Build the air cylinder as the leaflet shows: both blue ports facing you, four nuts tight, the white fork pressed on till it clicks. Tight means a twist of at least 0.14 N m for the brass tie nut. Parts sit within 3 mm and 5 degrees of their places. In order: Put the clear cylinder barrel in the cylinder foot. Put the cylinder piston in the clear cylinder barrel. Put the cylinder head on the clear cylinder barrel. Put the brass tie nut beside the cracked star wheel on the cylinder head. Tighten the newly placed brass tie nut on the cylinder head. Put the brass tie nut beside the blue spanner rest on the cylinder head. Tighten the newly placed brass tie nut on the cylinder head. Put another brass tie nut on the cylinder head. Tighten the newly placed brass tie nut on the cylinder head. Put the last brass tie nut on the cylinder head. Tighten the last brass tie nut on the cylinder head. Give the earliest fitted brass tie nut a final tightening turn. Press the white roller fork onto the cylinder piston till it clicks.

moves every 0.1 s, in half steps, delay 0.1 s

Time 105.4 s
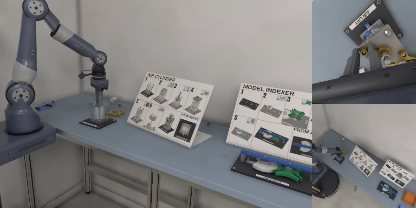C517 R431603567500600500434500575020e373492536

R500498500500392500500
R500500500500392500500
R500500500500392500500
R500500500502392500500
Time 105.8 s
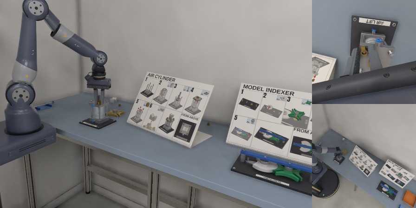C517 R431603567500600500401500513020e373492537

R498500498502392500500
R498500498500390500500
R500498500500392500500
R500498500500390500500
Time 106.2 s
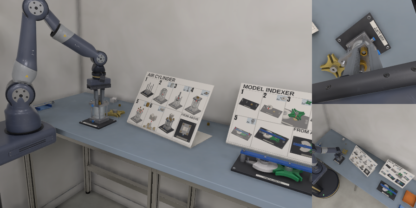C517 R431603567500600500423500436020e373492537

R500500498502396500480
R500500500502438500500
R500500500500476500500
hold
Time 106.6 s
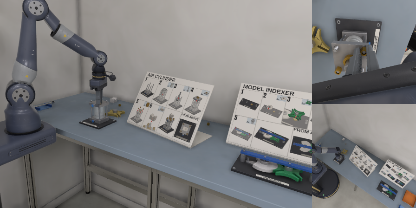C517 R431603567499600500482500402013e373492537

hold
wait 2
R500500500500544500500
R500500500500590500500
R500500500500602500500
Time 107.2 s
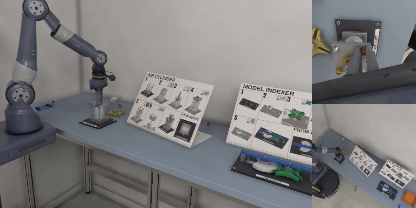C517 R431603567499600500470500405012e373492537

R500500500498604500500
R500500500498602500500
R500500500498604500500
R500500500498606500500
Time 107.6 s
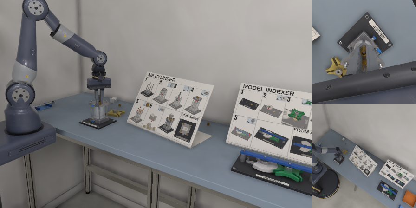C517 R431603567500600500416500445012e373492537

R500500500500604500500
R500500500500604500500
R500500500500606500500
R500500500500606500500
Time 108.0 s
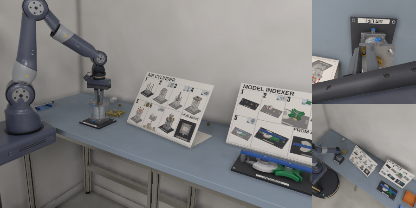C517 R431603567500600500405500531012e373492537

R500500500500604500500
R500500500500604502500
R500500500500604502500
R500500500498602500500
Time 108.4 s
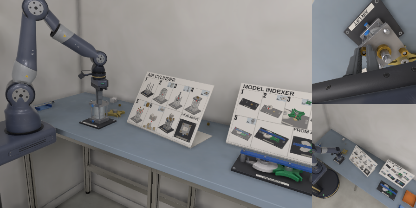C517 R431603567500600500456500590012e373492537

R500500500498598500500
R500500500500584500500
R500500500500568500500
R500500500500564500500
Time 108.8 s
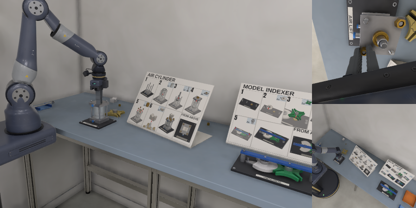C517 R431603567500600500520500598012e373492537

R500500500500562500500
R500500500500562500500
R500500500500562500500
R500500500500564500500
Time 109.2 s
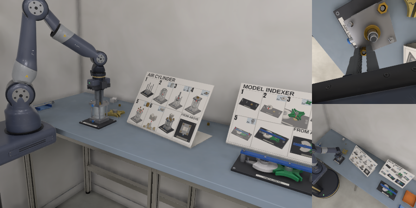C517 R431603567500600500564500577012e373492537

R500500500500564500500
R500500500500562500500
R500500500500558500500
R500500500500538500500
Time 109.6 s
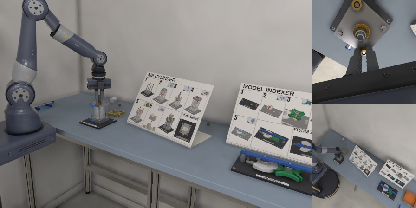C517 R431603567500600500592500539012e373492537

hold
hold
R500500500500502500510
R500500500500502500509
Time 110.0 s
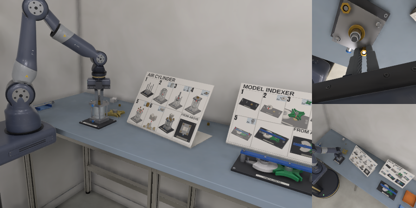C517 R431603567500600500598500519012e373492537

hold
hold
R500494500
R500468500
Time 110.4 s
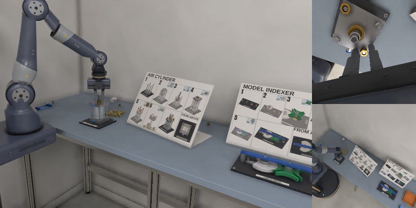C517 R431603567500600500598500518021e373492537

R502442504500496500511
R505426529500476500500
R510430557500454500500
R516468584500436500500
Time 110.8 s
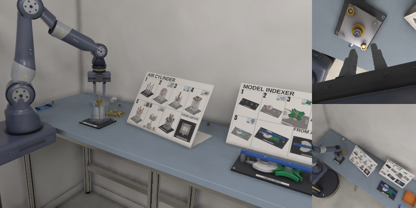C517 R432595568500600500598500522031e368491535

R518508602500422502500
R521530611500416502500
R521534609502416500500
R519536610502414500500
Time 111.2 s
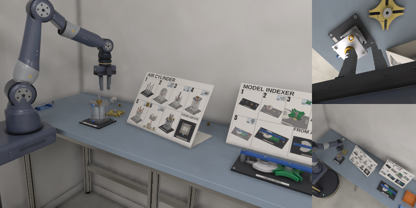C517 R435590588499600500574501567032e377494545

R519538610502414500500
R521538611502414498500
R521536609502414498500
R519536608502416500500
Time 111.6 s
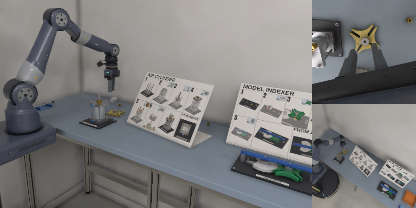C517 R440599615500600499510501599032e387503561

R519538608502416500500
R519538606502416500500
R518538596502424500500
R511544567502446500500
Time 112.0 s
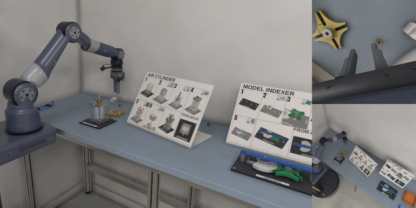C517 R445607639500600499449500586032e395518578

R507546535502470500500
R503530510
R500514502
hold
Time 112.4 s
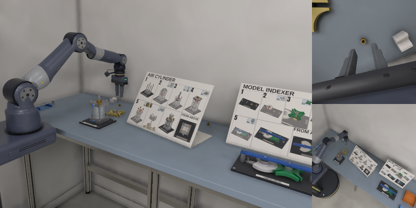C517 R447616649499600500427500569032e398529586

R500500498
hold
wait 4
R498498496
hold
